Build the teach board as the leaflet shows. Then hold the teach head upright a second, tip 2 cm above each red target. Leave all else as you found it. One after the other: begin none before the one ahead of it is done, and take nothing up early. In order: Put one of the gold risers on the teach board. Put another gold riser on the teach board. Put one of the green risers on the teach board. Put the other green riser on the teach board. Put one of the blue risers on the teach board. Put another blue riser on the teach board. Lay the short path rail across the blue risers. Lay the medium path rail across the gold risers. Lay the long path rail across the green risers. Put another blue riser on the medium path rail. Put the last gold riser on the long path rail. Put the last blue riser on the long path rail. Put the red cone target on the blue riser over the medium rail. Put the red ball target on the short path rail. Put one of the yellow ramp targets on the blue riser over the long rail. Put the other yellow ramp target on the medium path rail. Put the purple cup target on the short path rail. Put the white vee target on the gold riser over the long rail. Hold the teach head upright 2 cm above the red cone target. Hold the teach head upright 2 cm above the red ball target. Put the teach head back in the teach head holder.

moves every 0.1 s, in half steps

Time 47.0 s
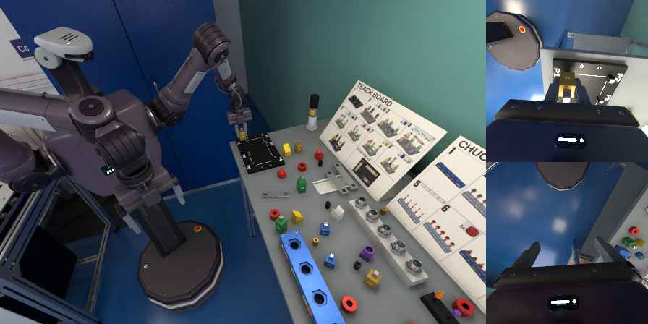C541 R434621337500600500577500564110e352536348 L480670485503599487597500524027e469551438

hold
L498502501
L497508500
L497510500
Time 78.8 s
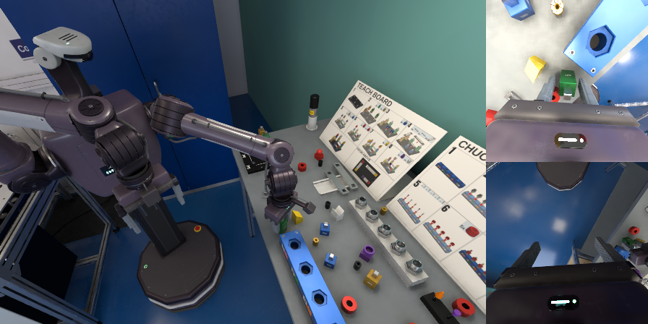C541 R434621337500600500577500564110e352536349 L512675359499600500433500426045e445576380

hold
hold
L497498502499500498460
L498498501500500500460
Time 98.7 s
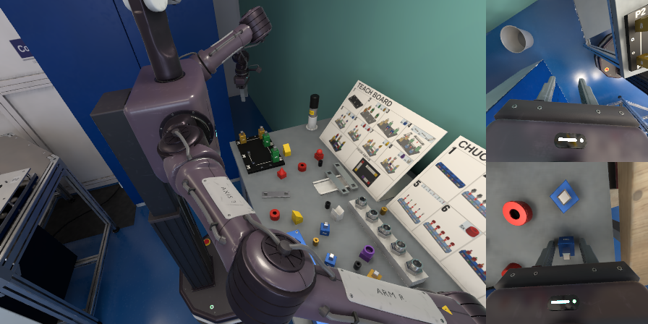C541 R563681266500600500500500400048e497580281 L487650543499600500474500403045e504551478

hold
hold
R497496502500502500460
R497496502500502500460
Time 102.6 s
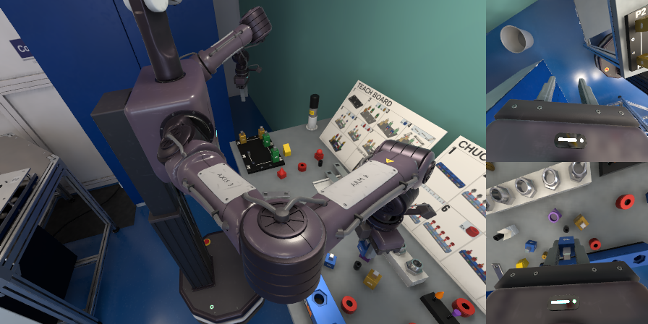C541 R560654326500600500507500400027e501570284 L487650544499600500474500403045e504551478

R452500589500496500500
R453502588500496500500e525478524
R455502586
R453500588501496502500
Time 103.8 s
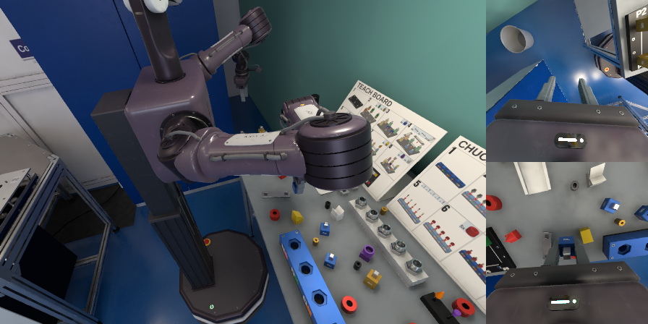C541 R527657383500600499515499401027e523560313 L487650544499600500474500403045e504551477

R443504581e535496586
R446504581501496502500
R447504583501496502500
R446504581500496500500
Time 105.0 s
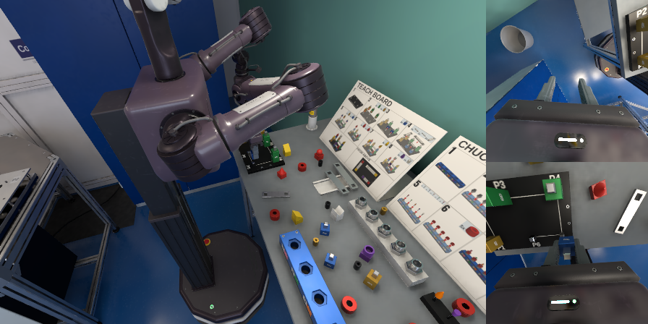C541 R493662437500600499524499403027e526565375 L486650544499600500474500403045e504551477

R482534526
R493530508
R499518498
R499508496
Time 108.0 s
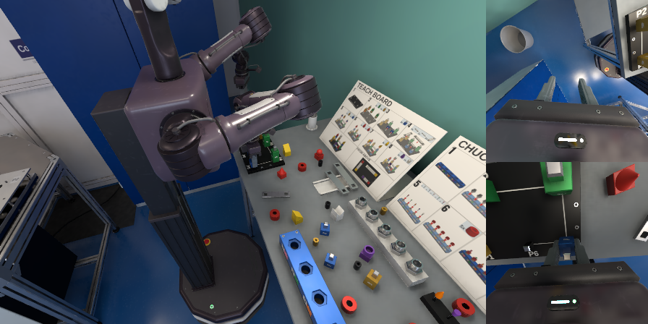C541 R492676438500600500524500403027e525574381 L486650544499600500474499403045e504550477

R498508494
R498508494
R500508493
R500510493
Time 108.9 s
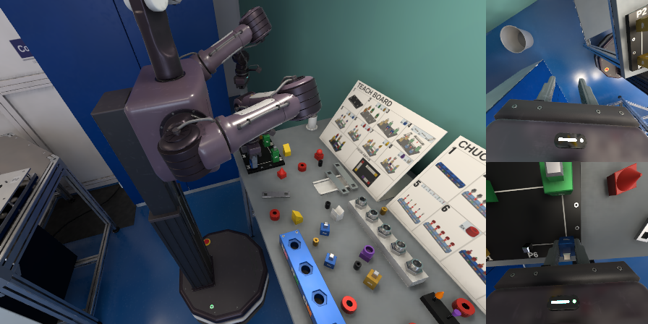C541 R492677438500600500524500403027e525574381 L487650544499600500474499403045e504550477

hold
R498498494500500500519
R497498492
hold
hold
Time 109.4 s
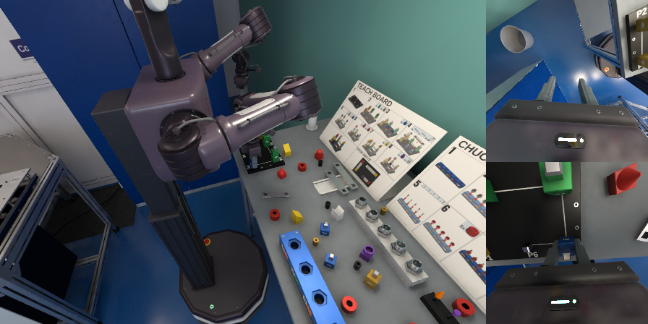C541 R492677438500600500524500403036e525574381 L487650544499600500474499403045e504550477

hold
hold
R500500500
hold
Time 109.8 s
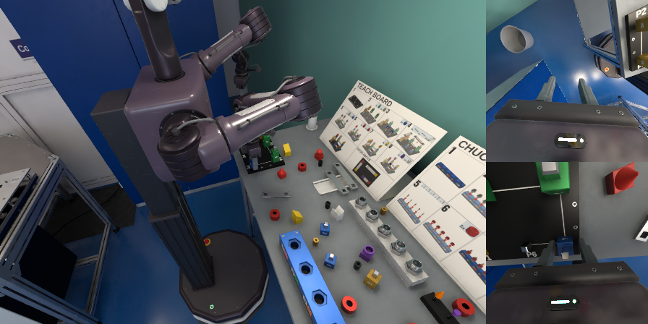C541 R492677438500600500524500403046e525574381 L487650544499600500474500403045e504550477

hold
hold
R498488497
R499476498
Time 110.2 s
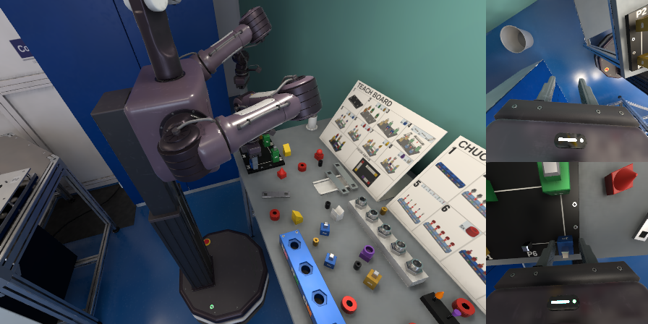C541 R492675438500600500524500403046e525574381 L486650544499600500474499403045e504550477

R499462498
R499448496
R504436492
R510436483e500448477
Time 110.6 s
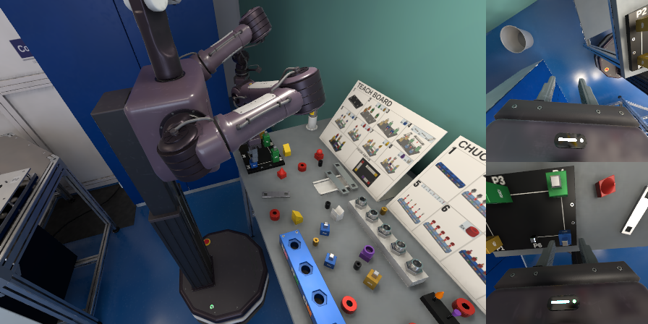C541 R493663437500600500524500403046e526568378 L486650544499600500474499403045e504550477

R524452459500508500500e506444455
R541472434500516500500
R550488420498518501500
R555496416498518501500
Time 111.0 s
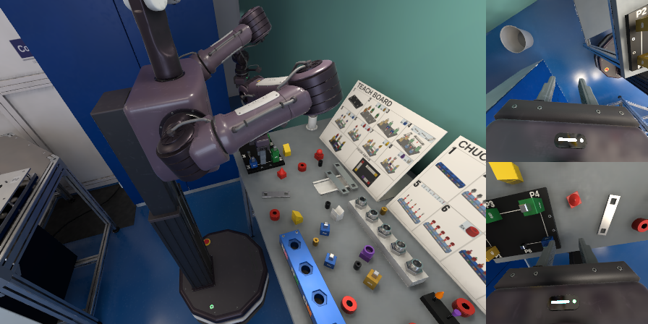C541 R502658423500600500513500401046e529560363 L487650544499600500474499403045e504550477

R556498415500518500500e512492406
R557498417500518500500
R555496416500518500500
R553496415500516500500
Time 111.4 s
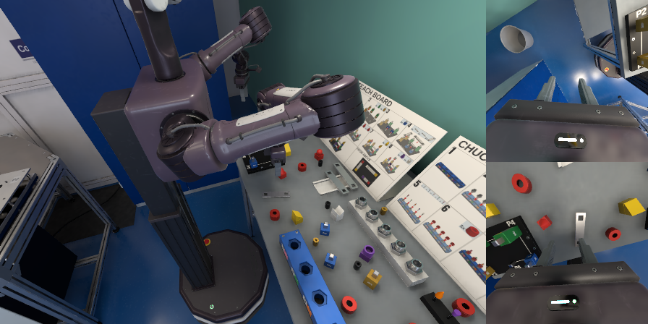C541 R515658404500600500499500400046e531559341 L486650544499600500474499403045e504550478

R555498413499516498500
R555500413499518498500e479498413
R552498413500518500500
R550492417500518500500
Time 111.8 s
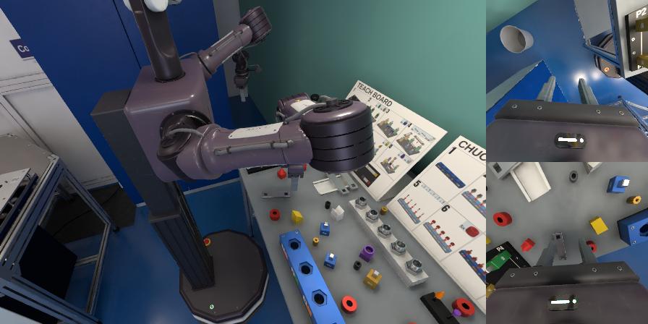C541 R528657386500600500486500401046e526559320 L487650544499600500474499403045e504551478

R549492415500518500500
R549494415500518500500e465502434
R550496417497516500500
R550498420497516500500
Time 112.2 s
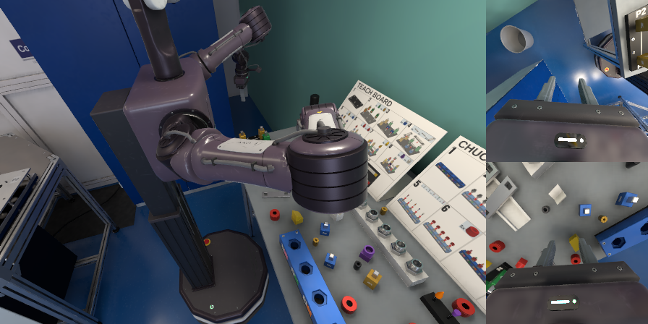C541 R538656370500600500474500403046e518560304 L486650544499600500474500403045e504550478

R549498418500518500500
R548496414500518500504
R545498411499518498500
R545500411499518498500
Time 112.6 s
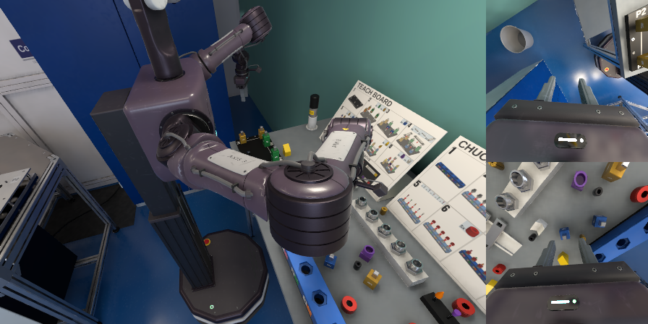C541 R549656351500600500461500408046e510563293 L487650544499600500474500403045e504550478

R545500411499518498500e475506476
R545500411499516498500
R547498412500516500497
R544498412500518500500
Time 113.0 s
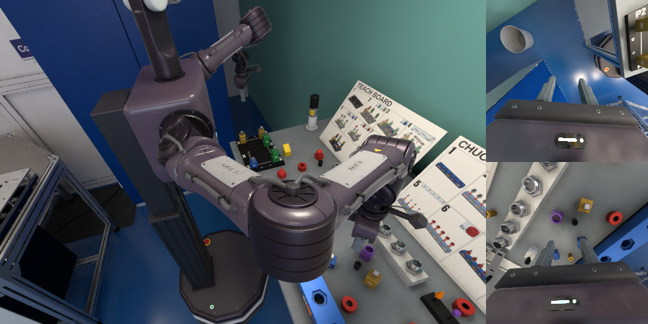C541 R561656329499600500448500414050e504565288 L487650544499600500474500403045e504550478

R541498412499518498507
R541498412499518498500
R535500411499518498500e505498504
R531504409500518500500
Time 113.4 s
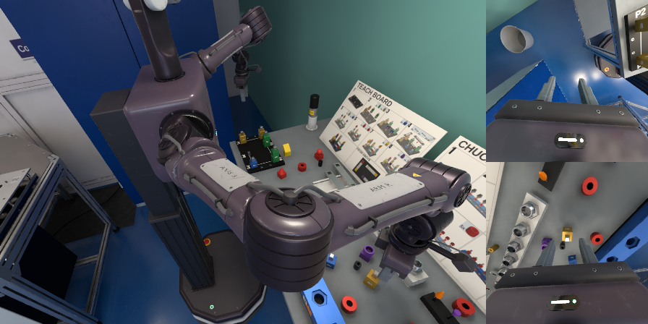C541 R570656309500600500437500423047e502566286 L487650543499600500474500403045e504550478

R530506407499518498500
R526508405497518500500
R526508405499516498500
R526508408499516498500
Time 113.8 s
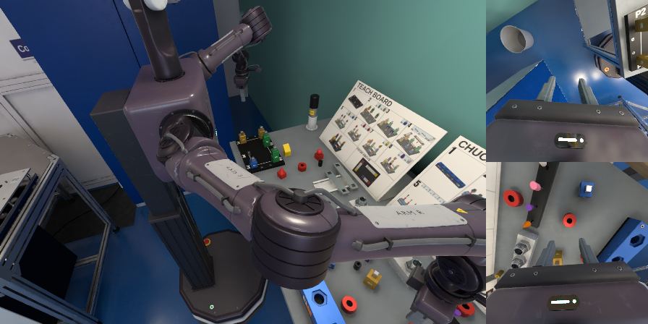C541 R577659288500600500427500432047e504568287 L487650543499600500474500403045e504550478

R524506409500518500500
R523508410500518500500
R519516416497516500500
R517526422497516500500
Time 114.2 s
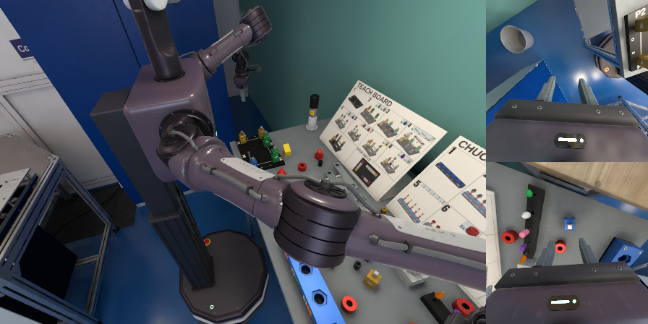C541 R582662269499600500419500442047e513572294 L487650543499600500474500403045e504550478

R511536449499510498500
R504544479
R499546496e517550522
R496544501
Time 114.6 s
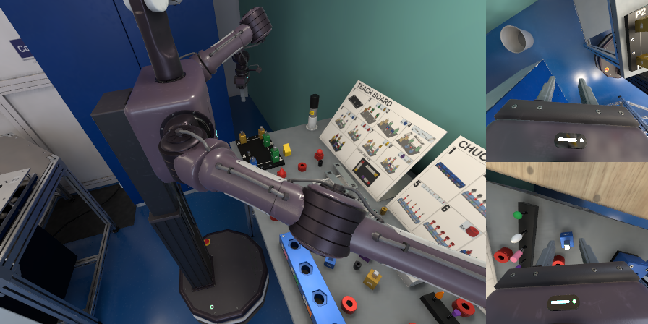C541 R584673264500600500417500444047e520583301 L487650543499600500474500403045e504551478

R494542502
R496538501
R496530501
R497518502
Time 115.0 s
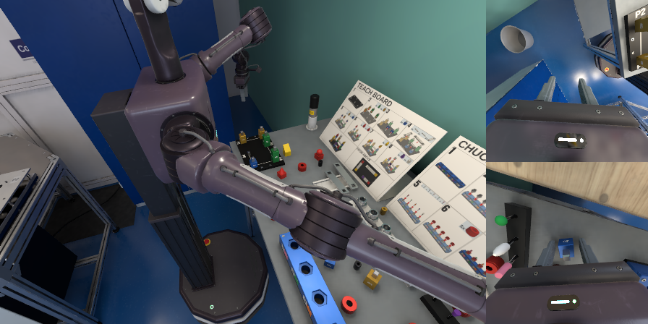C541 R584680263500600500417500444047e521589304 L487650543499600500474500403045e504551477

R495506504
hold
hold
R496496501500500500460
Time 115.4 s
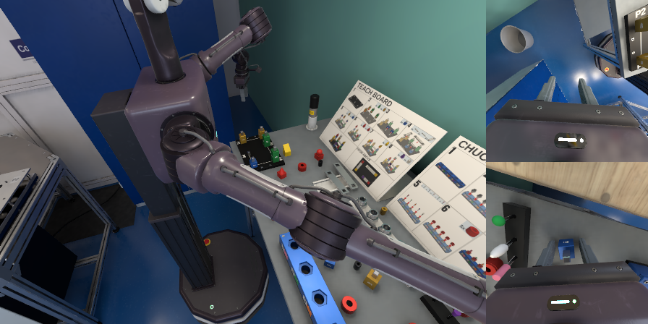C541 R584681263500600500417500444047e521590304 L487650543499600500474500403045e504551477

R496498501500500500460
R495498504500500500460
hold
R495496504499500498463
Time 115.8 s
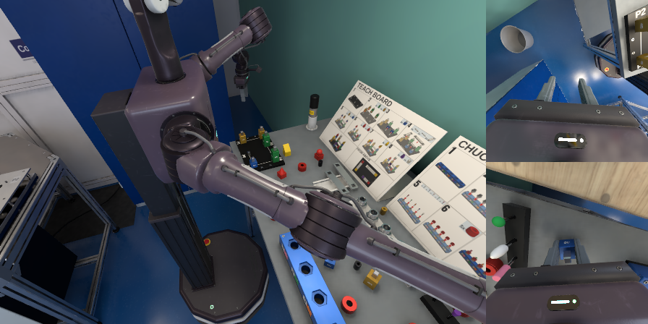C541 R584681263500600500417500444028e521591304 L487650543499600500474500403045e504551478

hold
R494498502500500500500
hold
hold
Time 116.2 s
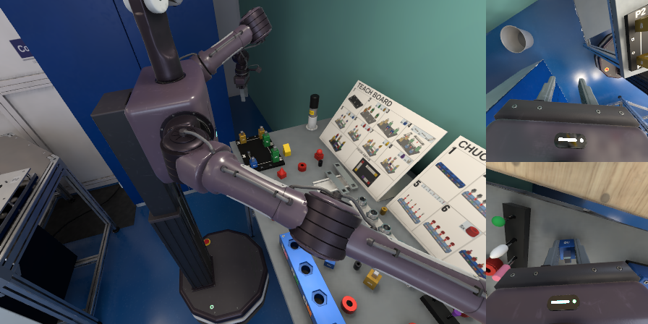C541 R584681263500600500417500444027e521590304 L487650543499600500474500403045e504551478

hold
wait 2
R495486504
R495474504
R494454502
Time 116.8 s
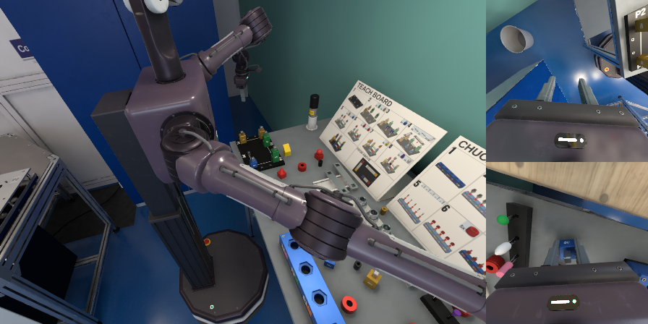C541 R584679263500600500417500444027e520588303 L487650543499600500474500403045e504551477

R491438502
R489432506
R483434510
R475442516
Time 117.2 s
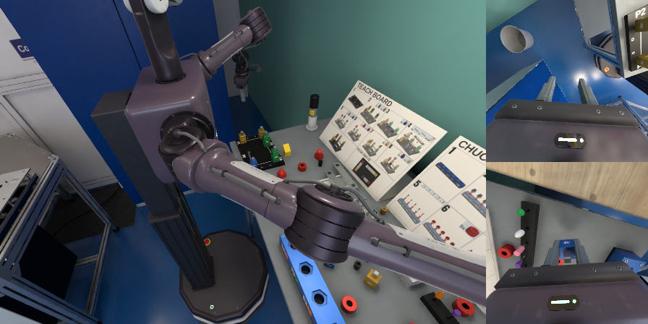C541 R582665264500600500417500444027e516579297 L487650543499600500474500403045e504551478

R469450518
R472462516
R480476510
hold
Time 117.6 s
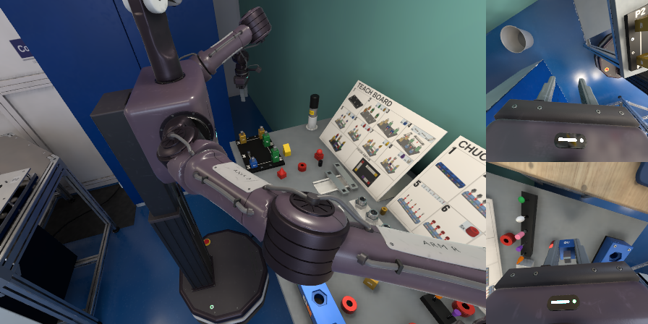C541 R578658267500600500417500444027e508573290 L486650543499600500474500403045e504551478

R498496504
hold
hold
hold
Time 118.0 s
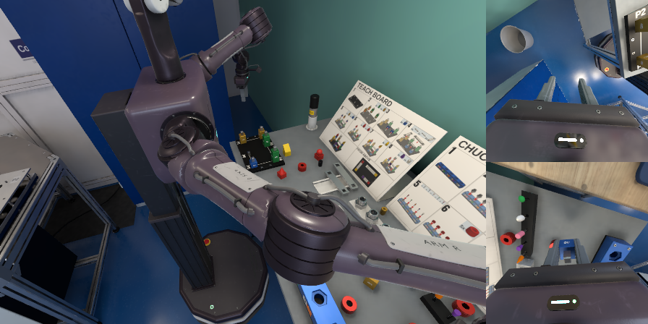C541 R578657267500600500417500444027e508573290 L487650543499600500474500403045e504551477

hold
R495496504
R492496506
hold
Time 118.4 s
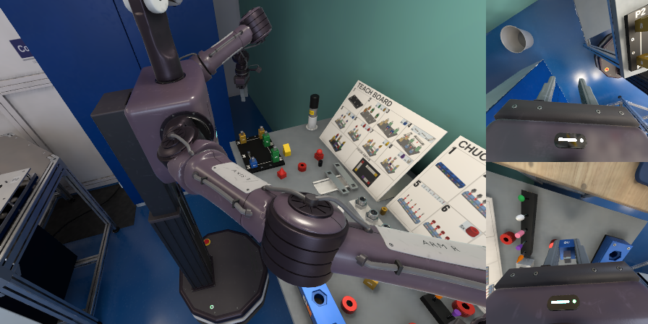C541 R577657267500600500417500444027e507573289 L487650543499600500474500403045e504551477

hold
hold
B499503500
B496513501
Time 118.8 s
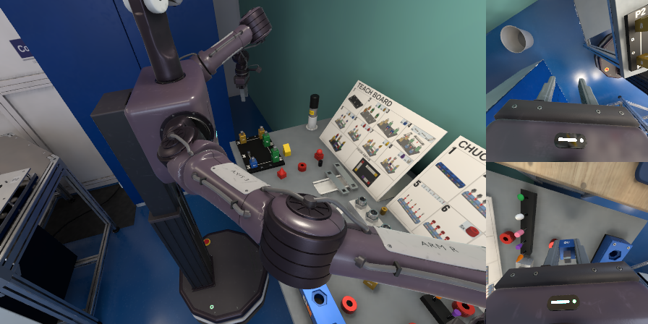C541 R577657268500600500417500444027e507572289 L486649543499600500474500403045e503551478

B491526503
B487539505
B484549506
B482554507
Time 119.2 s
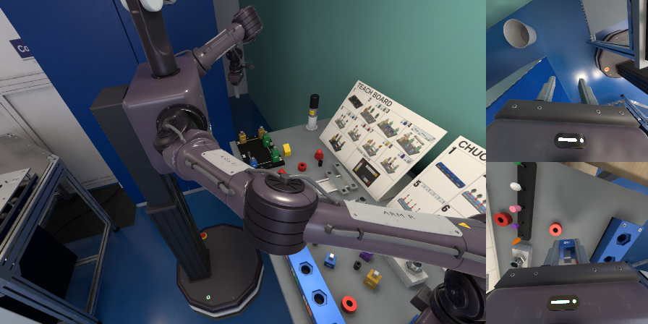C541 R570657284500600500418500443027e500572304 L476650559499600500475500403045e494551494

B482554507
B484548506
B487538504
B492526503
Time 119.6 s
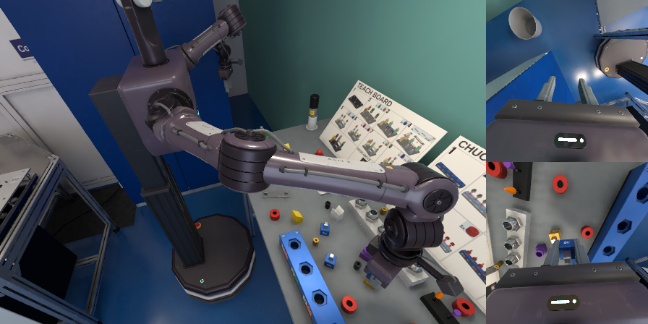C541 R561656308500600499419500441027e491573326 L462650581499600499477499403045e482551514

B497512502
hold
hold
hold
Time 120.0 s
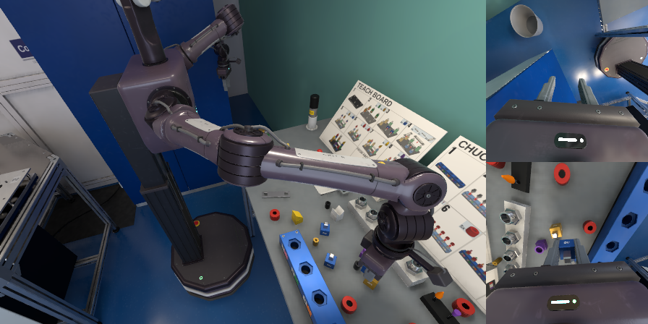C541 R561657309500600500419499441027e491573329 L461650582499600500477500403045e480551517

hold
hold
hold
hold
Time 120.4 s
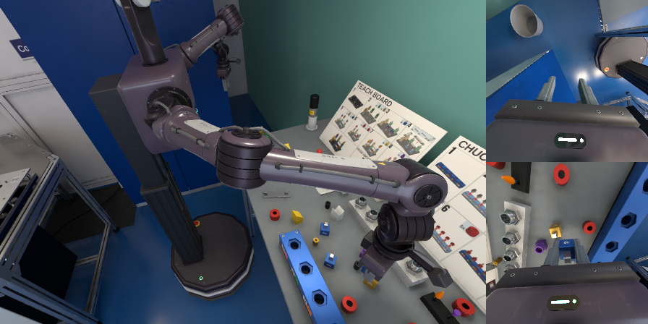C541 R560657310500600500419500441027e490572328 L460650582499600500478500403045e480551517

hold
hold
R492498516
R486494538500502500500
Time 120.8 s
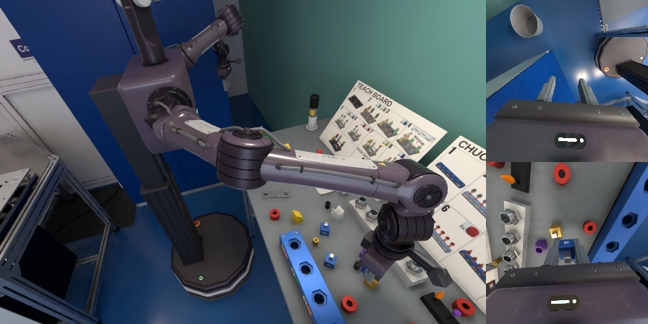C541 R560657311500600500419500441027e489572328 L461650582499600500477500403045e480551517

R479490566500504500500
R476490588500506500500
R475490596500508500500
R478492597502508499500
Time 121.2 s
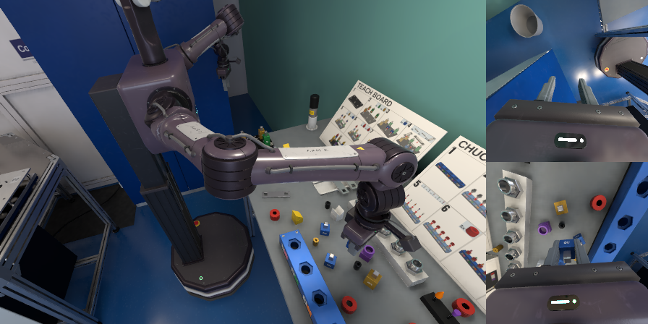C541 R556656328500600499417500445027e484572323 L461650582499600500478500403045e480551517

R478492597502506499500
R473492598501506502500e508492507
R472492599501506502500
R473490598500506500500
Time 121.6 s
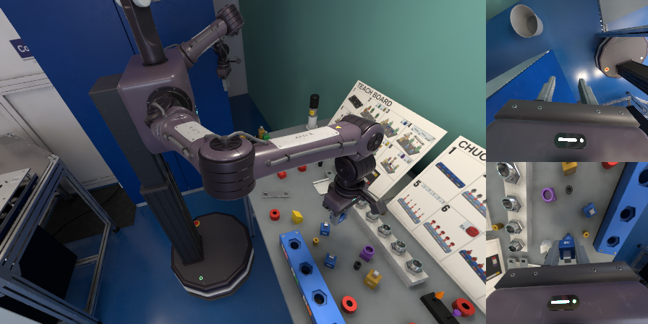C541 R551654350500600500414500449027e483572323 L461650582499600500477500403045e480551517

R473490598500506500500e523480520
R472492596501506502500
R464494592501508502500
R456496591502508499500e518482521
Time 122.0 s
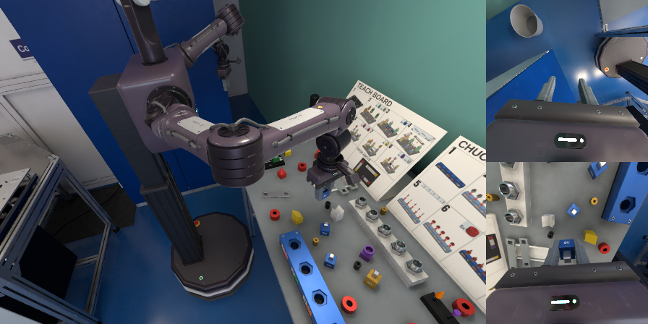C541 R545653371500600499411499454027e488569327 L461650582499600500477500403045e480551517

R449496589502506499500e518472524
R444494585501506502500
R443494583501506502500
R446496581501506502500
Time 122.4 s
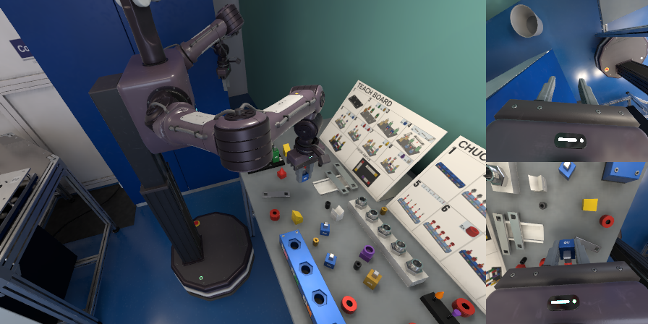C541 R533652390500600500409500458027e492565332 L461650582499600500477500403045e480551517

R449498581500508500500e531476544
R447500583500508500500e533466553
R445498584500506500500
R444496585503506500500
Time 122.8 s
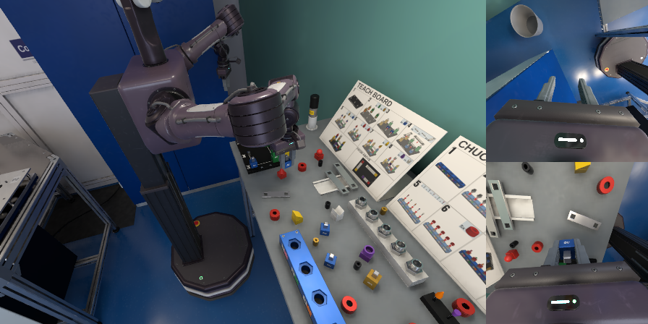C541 R522652409500600499407500463027e499560343 L461650583499600500477500403045e480551517

R445496587503506500500e538486567
R447496585501506502500
R445502584500508500500
R441508582500508500500
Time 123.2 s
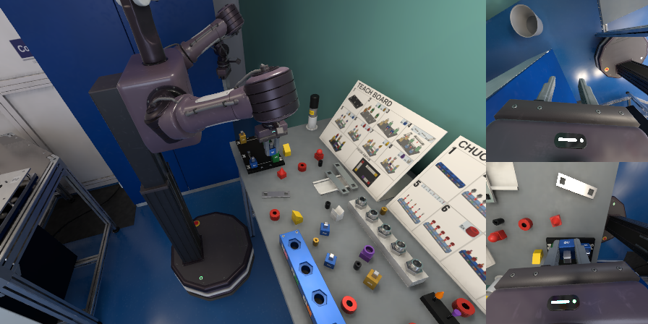C541 R511652425500600500406500467027e507558359 L461650583499600500477500403045e480551517

R439510579501506502500e524504585
R437512575503506500500
R435512574502506499500
R439516571500506500500
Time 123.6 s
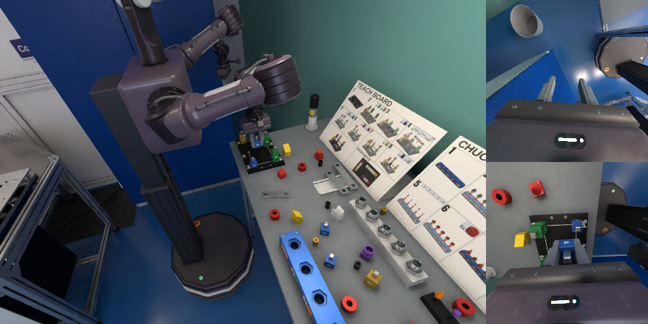C541 R496655446500600500404500473027e511559378 L461650583499600500477500403045e480551517

R449532561501506502500
R459546546e505528569
R477548522502502499500
R492542503
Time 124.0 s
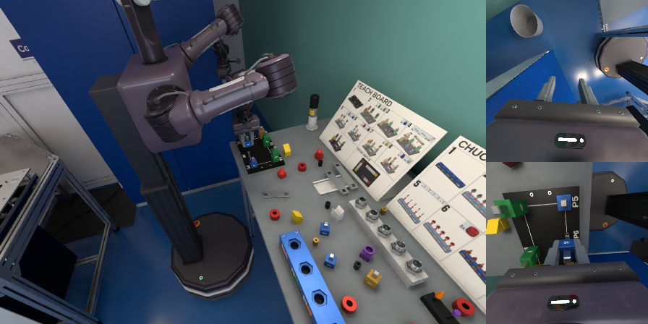C541 R488663456500600500403500475027e513565394 L461650583499600500477499403045e480550517

R499530496
R499516496
R499506498
hold
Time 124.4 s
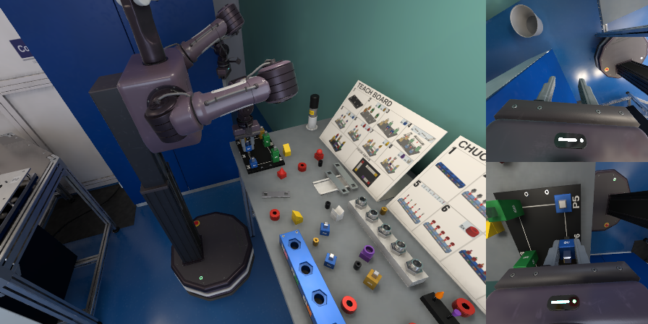C541 R488669456500600500403500476027e513568395 L461650583499600500477500403045e480551517

hold
hold
hold
hold
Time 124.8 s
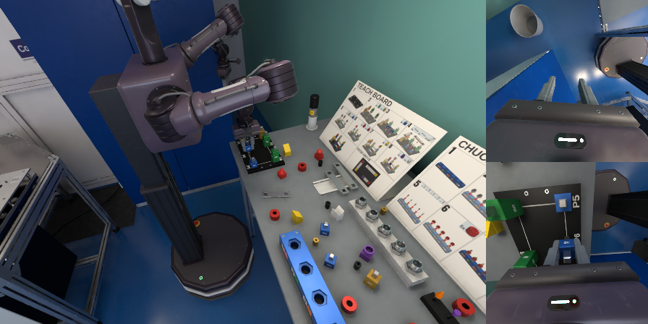C541 R488669456500600500403500476027e513568395 L461650583499600500477499403045e480551517

R499500496
R501500494
hold
hold
hold
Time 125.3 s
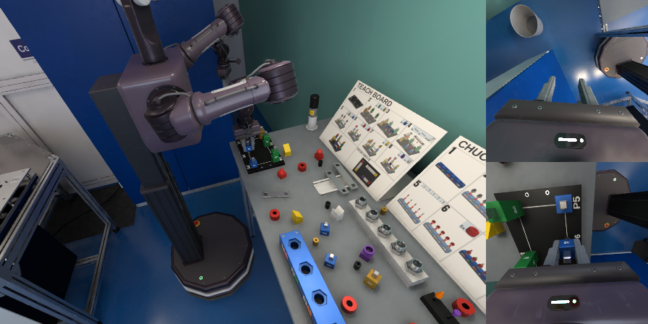C541 R488669456500600500403500476027e513568394 L461650583499600500477500403045e480551517

R499502498
R499506498
R499510498
R499510498
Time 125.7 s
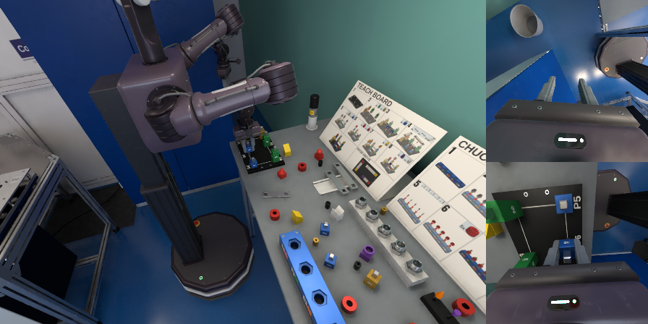C541 R488671456500600500403500476027e513569395 L461650583499600500477500403045e480551517

R499510498500502500500
R499510498
R499508498
R498506497
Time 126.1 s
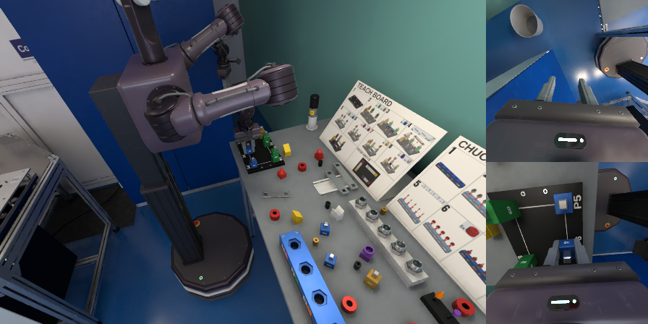C541 R488673456500600500403500477027e513570395 L460650583499600500477500403045e480551517

R498508497
R500510497
R502510496
R502508496
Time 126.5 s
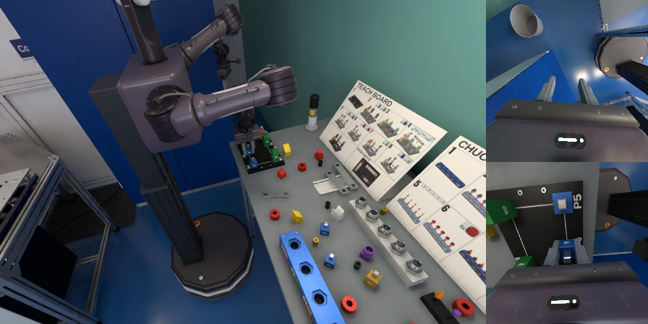C541 R488675456499600500403499476027e514572395 L461650583499600500477499403045e480551517

R500508497
R499508496
R499508496
R499508496
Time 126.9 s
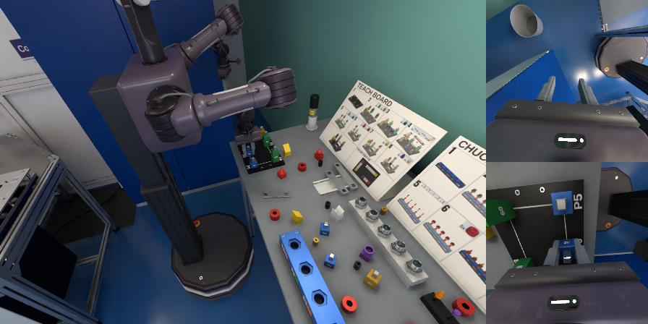C541 R488677456500600500403500477027e514573396 L461650583499600500477499403045e480551517

R501508494
R501508494
R501510494
R500498497500500500500
